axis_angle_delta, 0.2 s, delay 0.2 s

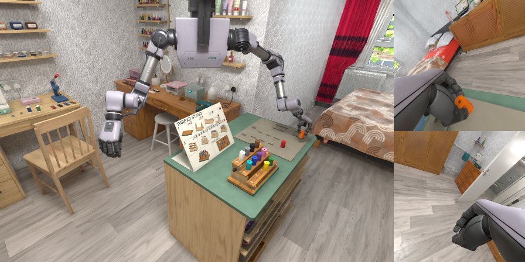R 530 -410 1007, 0 0 -100, 99 -14 0, 3, tips 15 37 125, 21 56 125, 5 55 125, -12 57 122, -30 57 109. L 165 684 843, 0 0 -100, -8 -100 0, 23, tips 15 -28 124, 22 -66 126, 5 -65 124, -12 -41 59, -27 -39 54. Base. Camera 1251 -177 1510, -86 11 -49, 12 99 2

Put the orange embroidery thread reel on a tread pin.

right position: 0.0 0.0 0.0; gripper: 0.4; thumb: -0.1 0.1 -0.1; index: 0.0 0.0 0.0; middle: 0.0 0.1 0.1; ring: 0.0 0.0 0.0; little: 0.0 0.0 0.0
left position: 0.1 -0.1 0.0; rotation: 0.10 -0.05 -0.99 0.5; gripper: 0.7; thumb: 0.0 -0.4 -0.1; index: 0.0 0.3 0.0; middle: 0.0 0.1 0.0; ring: 0.0 0.0 0.2; little: 0.0 0.0 0.1
base: 0.0 0.0 0.0
